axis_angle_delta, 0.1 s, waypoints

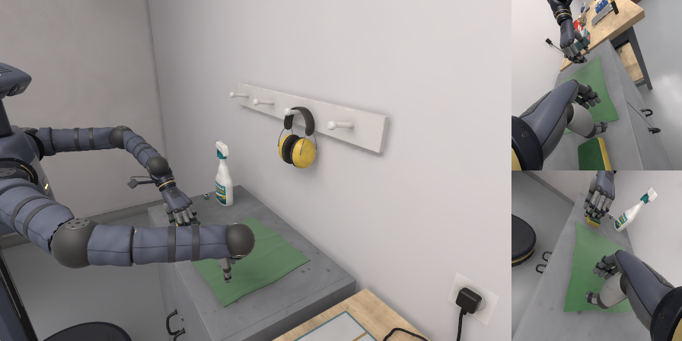R 530 -506 72, 3 9 -100, 26 96 9, 40, tips 16 19 124, 21 74 126, 4 74 125, -12 75 122, -28 77 109. L 478 -243 75, 2 -8 -100, -25 96 -8, 39, tips 15 -20 124, 21 -74 126, 4 -74 125, -12 -75 122, -27 -77 109. Camera 278 -1098 645, 47 79 -39, 86 -51 0

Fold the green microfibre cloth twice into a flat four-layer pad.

right position: -1.1 -3.1 -0.6; rotation: 0.01 0.03 1.00 3.0; gripper: 3.9; thumb: 0.0 0.0 0.0; index: 0.0 0.0 0.0; middle: 0.0 -0.1 0.0; ring: 0.0 -0.1 0.0; little: 0.0 -0.1 0.0
left position: 0.0 -1.2 -0.8; rotation: -0.53 -0.84 -0.10 0.2; gripper: 3.9; thumb: 0.0 0.0 0.0; index: 0.0 0.1 0.0; middle: 0.0 -0.1 0.0; ring: 0.0 -0.1 0.0; little: 0.0 0.0 0.0
